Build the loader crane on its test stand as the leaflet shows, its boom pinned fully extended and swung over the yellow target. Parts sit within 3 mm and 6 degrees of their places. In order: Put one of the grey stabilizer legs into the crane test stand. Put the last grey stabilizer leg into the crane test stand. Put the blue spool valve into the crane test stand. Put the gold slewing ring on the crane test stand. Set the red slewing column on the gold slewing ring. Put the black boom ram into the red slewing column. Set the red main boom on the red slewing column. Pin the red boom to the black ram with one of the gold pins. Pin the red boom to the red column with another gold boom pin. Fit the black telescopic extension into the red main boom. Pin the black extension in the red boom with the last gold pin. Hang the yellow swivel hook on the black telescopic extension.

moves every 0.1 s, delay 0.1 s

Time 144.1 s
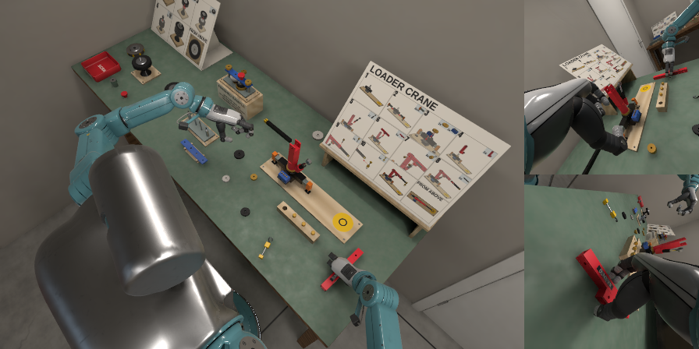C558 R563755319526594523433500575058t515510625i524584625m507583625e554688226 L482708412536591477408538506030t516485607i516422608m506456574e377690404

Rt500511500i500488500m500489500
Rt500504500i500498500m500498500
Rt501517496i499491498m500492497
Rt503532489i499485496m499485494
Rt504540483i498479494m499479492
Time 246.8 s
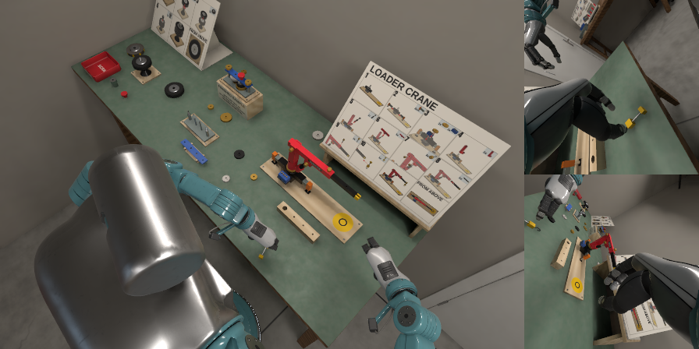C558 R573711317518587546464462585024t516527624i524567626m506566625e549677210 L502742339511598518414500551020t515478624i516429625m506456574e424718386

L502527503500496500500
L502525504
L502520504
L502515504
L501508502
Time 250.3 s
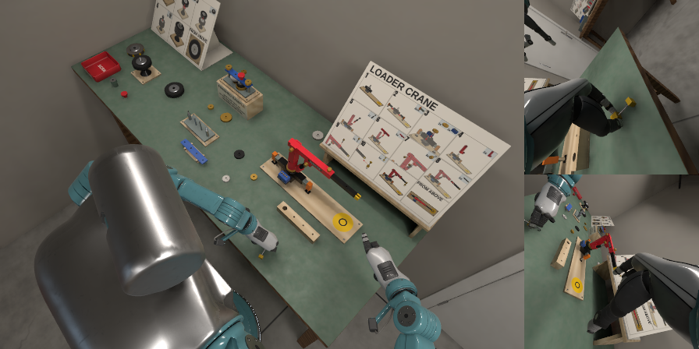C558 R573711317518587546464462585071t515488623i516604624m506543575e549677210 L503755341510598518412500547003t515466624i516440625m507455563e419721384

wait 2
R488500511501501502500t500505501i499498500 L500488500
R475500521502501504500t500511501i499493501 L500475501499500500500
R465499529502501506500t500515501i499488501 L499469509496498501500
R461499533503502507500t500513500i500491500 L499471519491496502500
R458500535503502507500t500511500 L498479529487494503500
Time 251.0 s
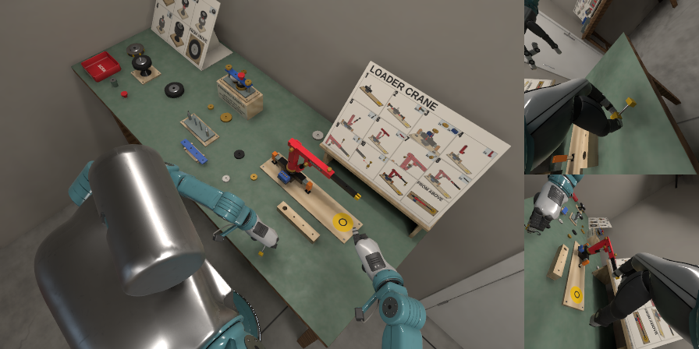C558 R566711323516587548466459585059t515496624i515597626m506543575e550680213 L503749341510598517412501547003t515466624i516440625m507455563e421719386

R457500536503502507500t500512500i500493499 L498485535484492503500
R458499535503502508500t500513500i500491500 L497489538483492503500
R458499535503502508500t500511500i500490500 L497490539482492503500
R458500535503502508500t500509500i500489500 L497490539483491503500
R458500535503502507500t500506500i500489500 L497490539483491503500
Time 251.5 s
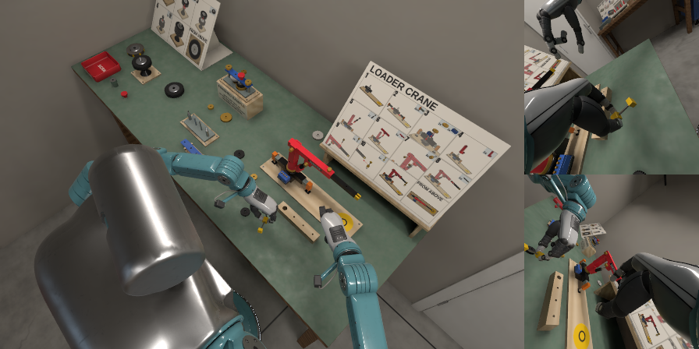C558 R542711343505585552476451584031t515517624i515582626m506543575e551695229 L502739359504599489406507533003t515466624i516440625m507455563e412713395

R459500534503502507500t500501500i500495500 L497490538483492503500
R458500534503502507500t500502500i500495500 L497490538482492503500
R458500535503502507500t501503499i501494499m500500499 L497490538482491503500
R458500535503502507500t500501500i500497500m500501500 L496491538483491503500
R459500534503502508500t500503499i500495499 L496491538483492503500
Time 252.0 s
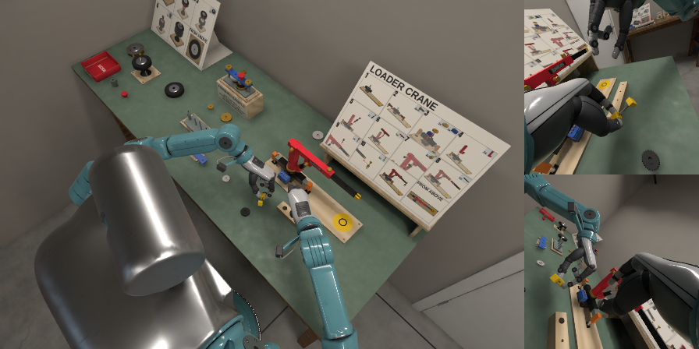C558 R520711362496583556486444582020t515523624i515571626m506543574e542713251 L500733378503591459402510515003t515466624i516440625m507455563e406708400

R460500532503502507500t500499500i499501500 L497492536483492503500
R468500527503502505500 L497493529486493503500
R476500519502501504500i500502500 L498495521490495502500
R487500510 L499497511
R495500504501500501500 L500499504498499501500
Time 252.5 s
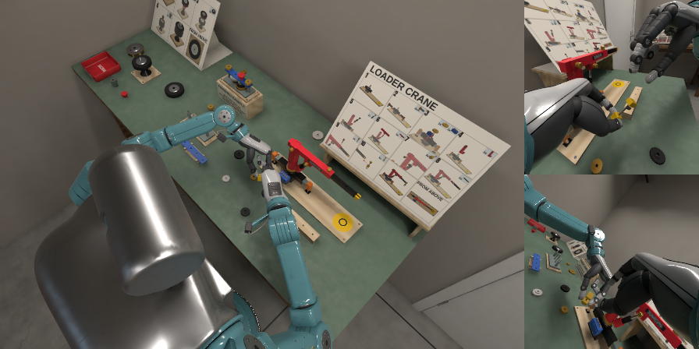C558 R501711377488579560495439579019t515523624i515570625m506544574e527723269 L498729394505577437400507500003t515466624i516440625m507455563e406705402

Rm500499500 L500500501
hold
hold
R498508504502502500500
R496516508503504500500
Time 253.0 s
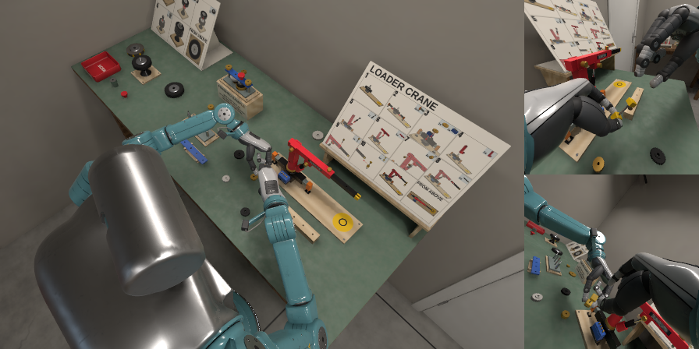C558 R500711378488579560495439579019t515523624i515570625m506543575e526723270 L498728395505576435400506499003t515466624i516440625m507455563e406705402

R496520512 L500500500t502492498
R497519514
R499516513
R498511509
R499505504
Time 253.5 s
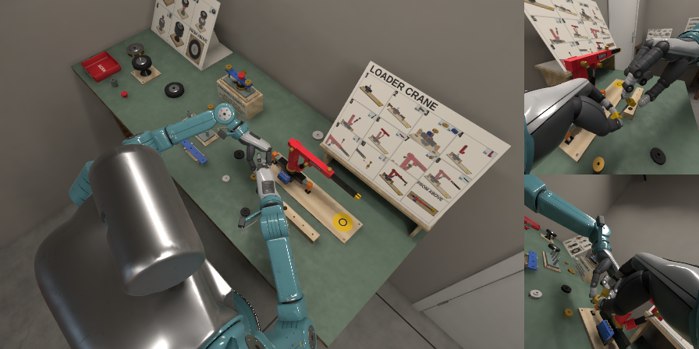C558 R499719384490577563498437577019t515523624i515570625m506543575e520726271 L498728395505576436400506499003t515466624i516440625m507455563e406705402

hold
R500500500
Rt500502500i500498500
Rt500508500i500493500
Rt500511500i500489500
Rt500511500i500490500
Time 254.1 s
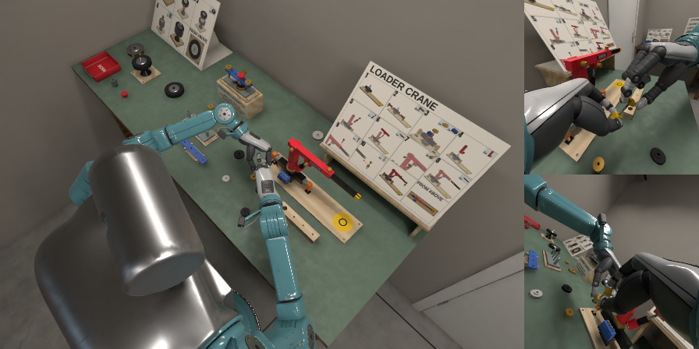C558 R498721385490577563498437577013t515527624i516567625m506543574e519726271 L498728395505576436400506499003t515466624i516440625m507455563e406705402

Rt500502499i500497499m500500499
Rt500499500i500499500m500501500
Rt500501499i500497499
Rt501506499i501493499m500500498
Rt501510498i502490497m500500497
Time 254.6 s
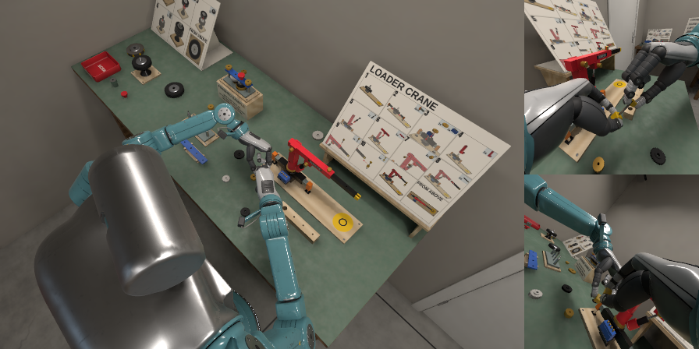C558 R498721385490577563498437577004t515532624i516560625m506544574e519726271 L498728395505576436400506499003t515466624i516440625m507455563e406705402

Rm500500497
Ri502491497m500500497
Rt501509497i501491497m500500497
Rm500500497
Rm500500497
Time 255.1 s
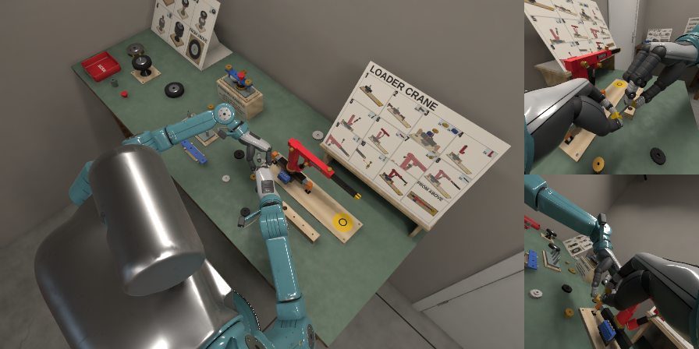C558 R498721385490577563498437577002t515534624i516558625m506544569e519726271 L498728395505576436400506499003t515466624i516440625m507455563e406705402

hold
Rm500500497
hold
Rm500500497
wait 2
Rm500501498 Lt500496499i501505499
Lt499500500i500501500
Lt500501500i500499500
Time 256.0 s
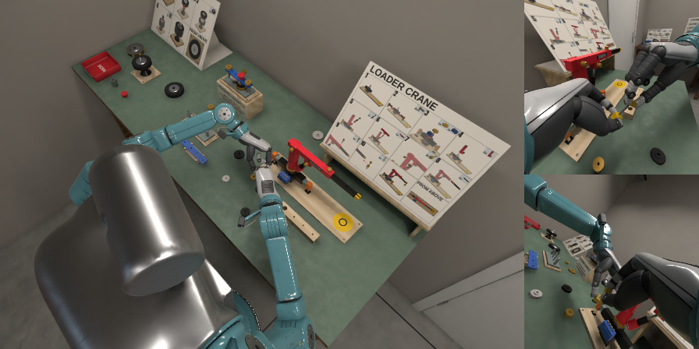C558 R498721385490577563498437577003t515534624i516558625m506545563e519726271 L498728395505576436400506499004t515466624i516439625m507455563e406705402

Lt500502500i500498500
Lt500502500i500498500
Lt500503500i500497500
Lt500508500i500492500m500501504
Lt500508500
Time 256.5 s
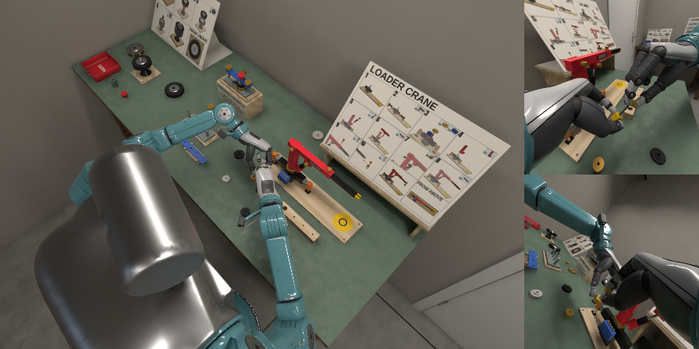C558 R498721385490577563498437577003t515534624i516558625m506545562e519726271 L498728395505576436400506499009t515470624i516436625m507455563e406705402

Lm500501508
Lm500501507
Lm500500506
Lt500501500m500500504
hold
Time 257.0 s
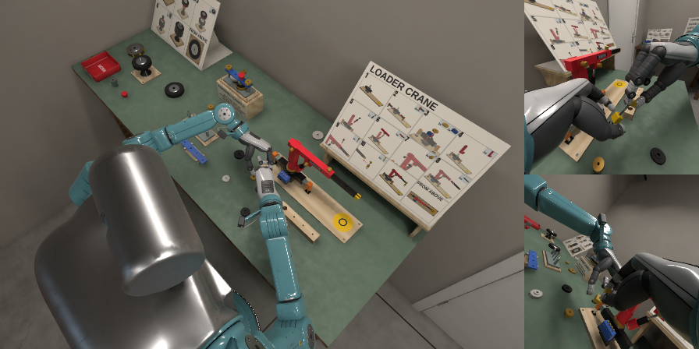C558 R498721385490577563498437577003t515534624i516558625m506545562e519726271 L498728395505576436400506499019t515477624i516429625m507457573e406705402

Li499499500
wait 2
L499490508
L499480517
L499477520
R502499499500501501500 L498481516
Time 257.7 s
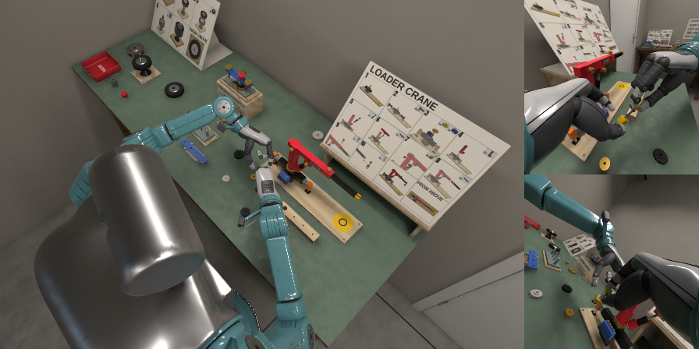C558 R498721385490577563498437577003t515534624i516558625m506545562e519726271 L498723399505576436400506499020t515477624i515428625m507457574e407703403

R513496493498504503500 L498488510
R526493486495508505500 L500494505
R536491478492510506500
R541489473490512507500
R543489470490513506500
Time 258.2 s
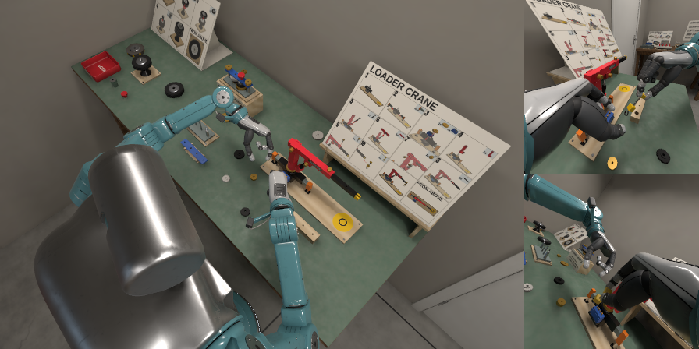C558 R510718378491581558512444582003t515534624i516558625m506545562e521726268 L498719403505576435400506499020t515477624i515428625m507457574e409700405

R543489469490512506500
R543490469490512506500
R543490470489513506500
R543490471489513505500
R545490472489513505500
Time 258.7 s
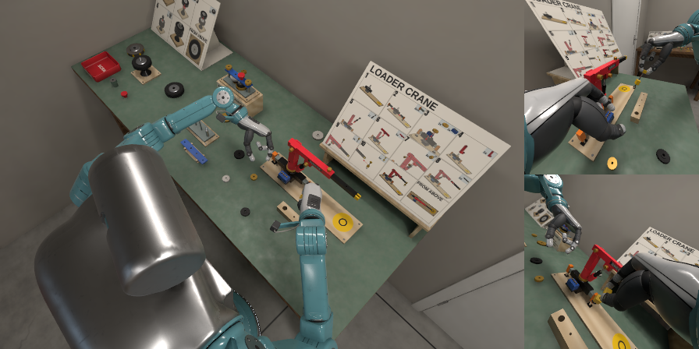C558 R530713363493589545534460585003t515534624i516558625m506545562e530722261 L498719403505576435400506499020t515477624i515428625m507457574e409700405

R547490474489513505500
R548491477489513506500
R549491483489513506500
R549492490489514506500
R549495503490513507500
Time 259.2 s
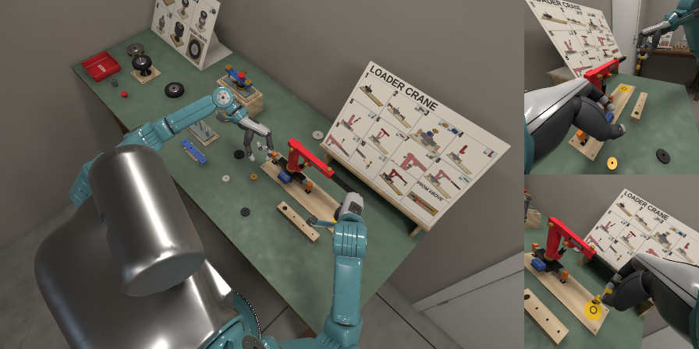C558 R557708349491596527559483579003t515534624i516558625m506545562e541713260 L498719403505576436400506499020t515477624i515428625m507457574e409700405

R546497516491512507500
R533499522493508505500
R519500522496505503500
R509500514 L499500500500500499500
R503500507500501500500
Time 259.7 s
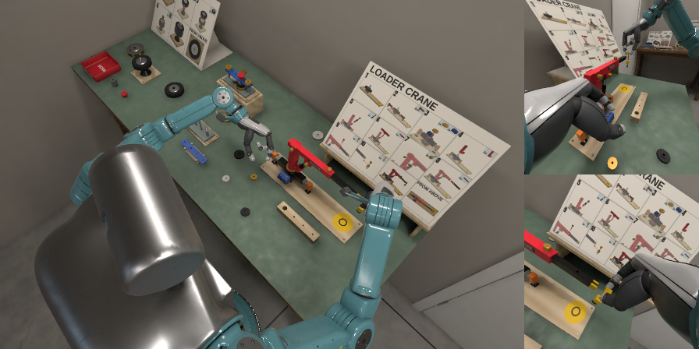C558 R574707357484597517571499570003t515534624i516558625m506545562e548703273 L498719403505576436400506499020t515477624i515428625m507457574e409700405

R501500502
hold
hold
hold
R495500504499503498500
R490499509498505496500
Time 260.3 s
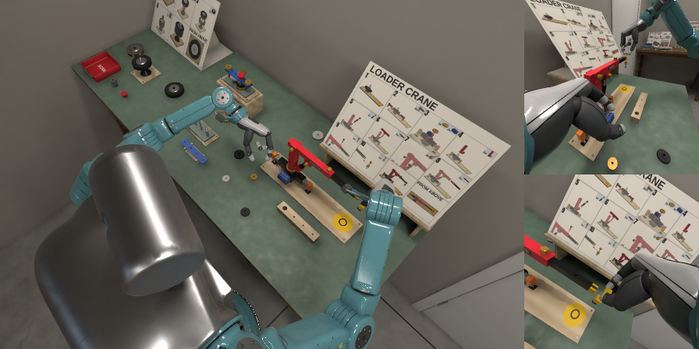C558 R575707358485597517572499570003t515534624i516558625m506545562e548702275 L498719403506576436400507499020t515477624i515428625m507457574e408700405

R490499510498504497500 L500500500
R493499507
R495500505
R496500504
R497500503
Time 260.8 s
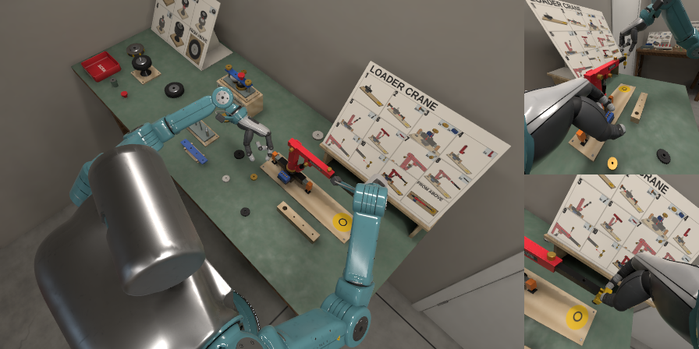C558 R571707361489598516575498566003t515534624i516558625m506545562e546702279 L498719403506576436400507499020t515477624i515428625m507457574e408700405

hold
hold
hold
R497500500500502501500
R495500499499503501500
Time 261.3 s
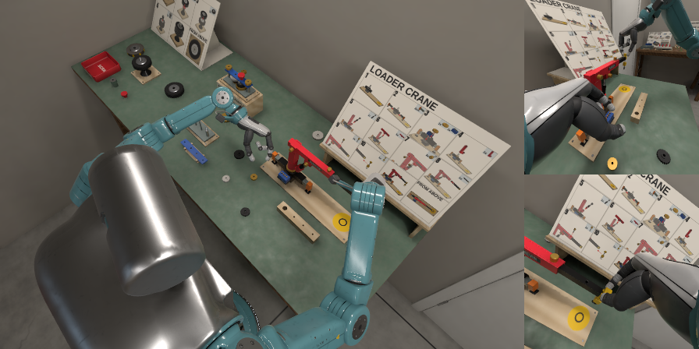C558 R570707362489598516575498566003t515534624i516558625m506545562e546702279 L498719403506576436400507499020t515477624i515428625m507457574e408700405

R494500498499503501500
R495500497500503500500
R497500497
hold
hold
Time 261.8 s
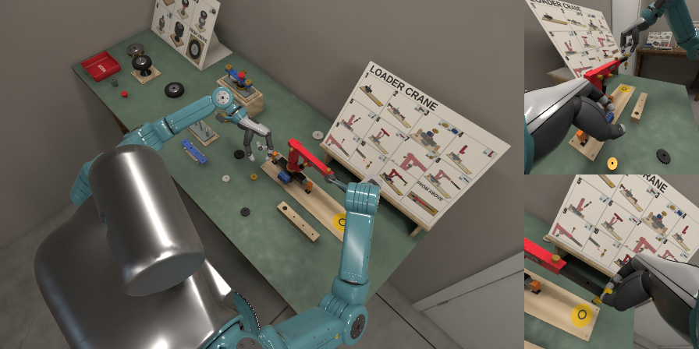C558 R568707361489598516578498562003t515534624i516558625m506545562e545703280 L498719403506576436400507499020t515477624i515428625m507457574e408700405

hold
R501500499500500501500
R502500499501500502500
R502501499
R501502500
R501502500
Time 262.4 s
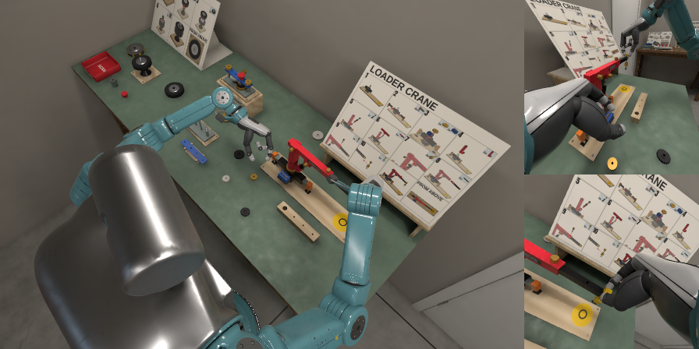C558 R568707361487598517578500562003t515534624i516558625m506545562e545703279 L498719403506576436400507499020t515477624i515428625m507457574e408700405

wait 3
Rt501504499i501495499
Rt499500500i500499500
Rt500499500i500501500
Rt500498500i500501500
Rt500498500i500502500
Rt500497500i499503500
Rt500492500i499509500m500499504
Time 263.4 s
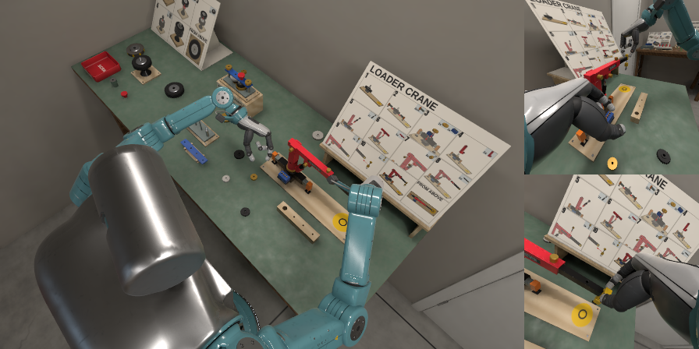C558 R569707361487598517578499562006t515532624i516560625m506545562e545703279 L498719403506576436400507499020t515477624i515428625m507457574e408700405

hold
Ri500507500m500499508
Rm500500505
Rm500500504
Rm500500502
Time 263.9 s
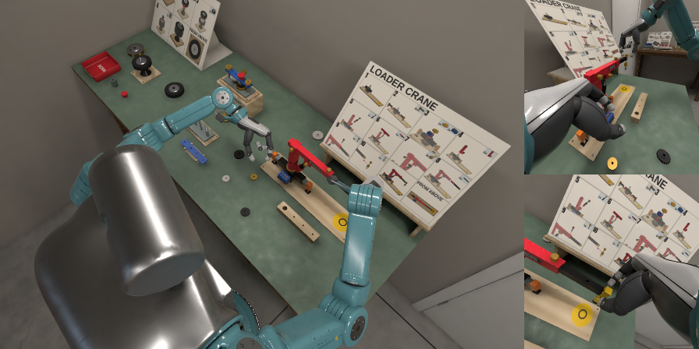C558 R569707361487598517578499562018t515524624i515570625m506544570e545703279 L498719403506576436400507499020t515477624i515428625m507457574e408700405

Rm500500502
Rm500500502
Rm500500502
Rm500500502
hold
R500498500 L499499500501500500500
R501488498 L494496502505500497500
R503477496 L489492505509499494500
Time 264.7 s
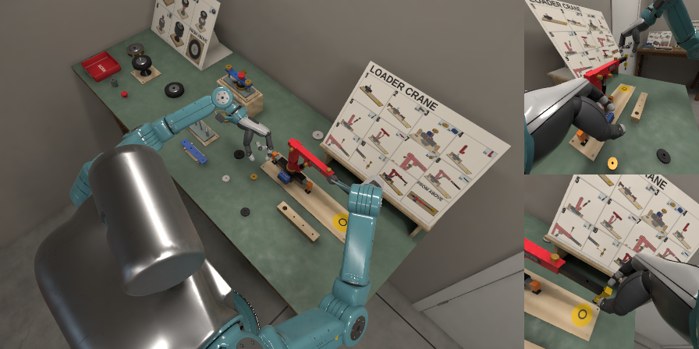C558 R569707361487598517578500562018t515524624i515571625m507544574e545703279 L498718403506577437400507500020t515477624i515428625m507457574e408700405

R504470493 L484489507512499491500
R506471490501499499500 L482487508514499490500
R511481480503495495500 L481487508516499490500
R516494469506491491500 L481487508516499490500
R519502463508490489500 L482487508515499489500
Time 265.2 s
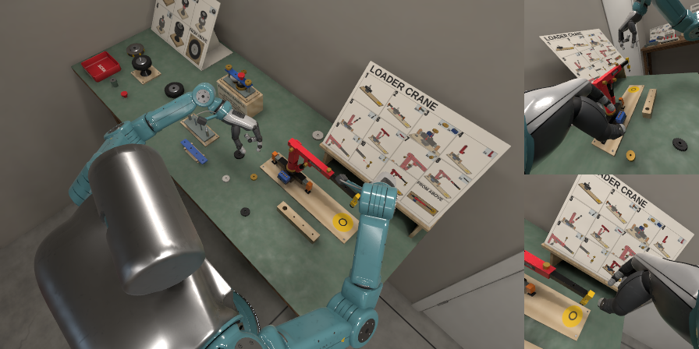C558 R572695356490598518576496564018t515524624i515571625m506544574e549698278 L490714407519587455402522501020t515477624i515428625m507457574e395698405

R520505462508489489500 L482488507514499490500e468490496
R519506462508489489500 L485491506512499492500
R519506462508489489500 L489493505509500494500
R520505462508489489500 L495496503505500497500
R520505463508489489500 L498498501
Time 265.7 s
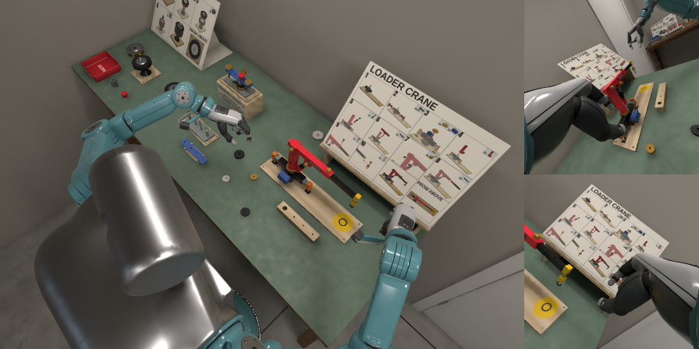C558 R582697337505595532559472575018t515524624i515571625m507544574e549706251 L483708411534591476407537506020t515477624i515428625m507457574e380694403

R519506463508489488500 L500500500500500500500
R519506464508490489500
R516504471506492491500
R512503479504495494500
R506502489502497497500
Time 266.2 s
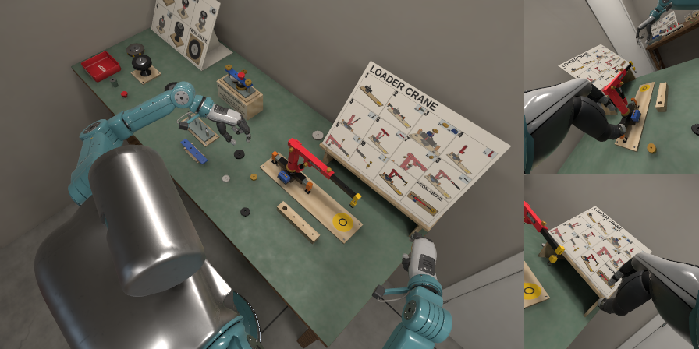C558 R593699318516587547536450579018t515524624i515571625m507544574e542708229 L482708411535591478407537507020t515477624i515428625m507457574e379694403

R502502496501499499500
hold
R500501500500500500500
R500500500
hold
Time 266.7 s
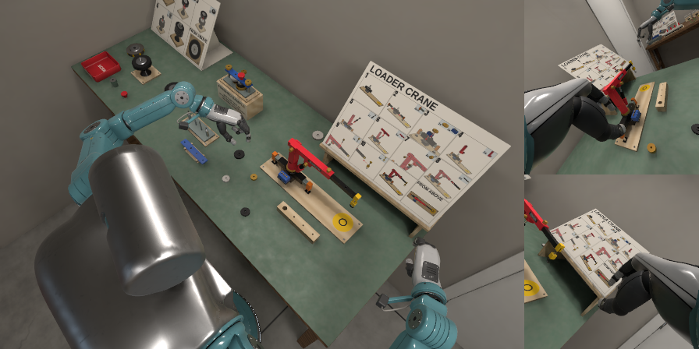C558 R594699316517586549534448579018t515524624i515571625m507544574e540709227 L482708412535591478407537507020t515477624i515428625m507457574e380694403

hold
hold
hold
hold
hold
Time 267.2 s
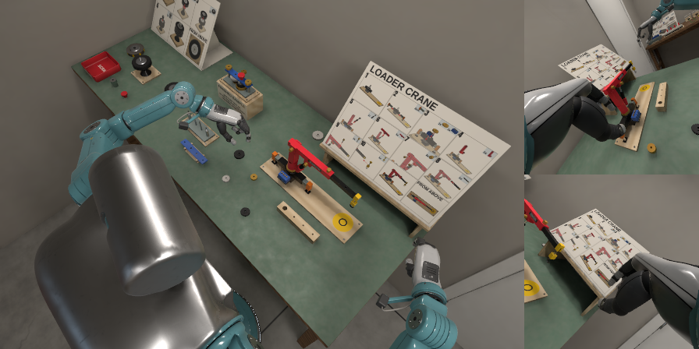C558 R594699316517586549534448579018t515524624i515571625m506544574e540709227 L482708412535591478407537507020t515477624i515428625m507457574e380694403

done
